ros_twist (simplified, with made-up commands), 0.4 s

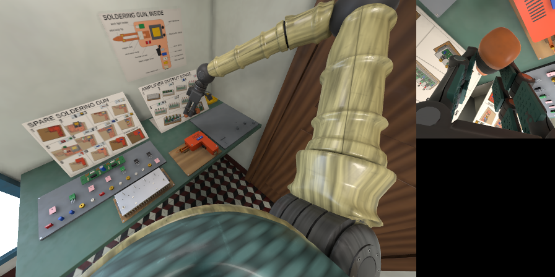R 757 -234 984, 22 36 -91, -80 60 5, 32. Base. Head -27 47. Camera 122 -37 1454, 61 -30 -73, -45 -89 0

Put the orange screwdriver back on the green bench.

twist: {linear: {x: 0.058, y: 0.047, z: -0.050}, angular: {x: 0.39, y: -0.21, z: 1.19}}
gripper: {position: 0.000}
cmd_vel: {linear: {x: 0.000, y: 0.000}, angular: {z: 0.000}}
head: {pan: 0.00, tilt: 0.00}
